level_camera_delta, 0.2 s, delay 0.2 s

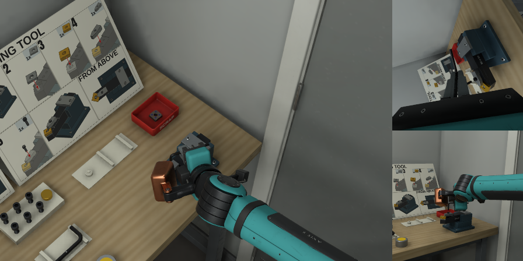R 31 1218 822, -31 47 82, 17 88 -44, 4. Camera 1351, 4 81 59, 100 -5 0

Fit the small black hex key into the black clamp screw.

R500505501500495500496
